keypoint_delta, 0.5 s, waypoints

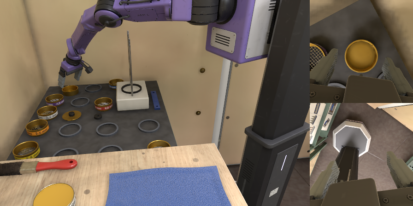R 312 213 1107, 0 100 0, 66 0 75, 94. L -422 490 1094, -38 89 24, 53 0 85, 88. Base. Camera 1339, 0 49 87, 100 1 0

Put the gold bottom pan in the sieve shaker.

R501500500 L498505502498499502499500501 B500500500
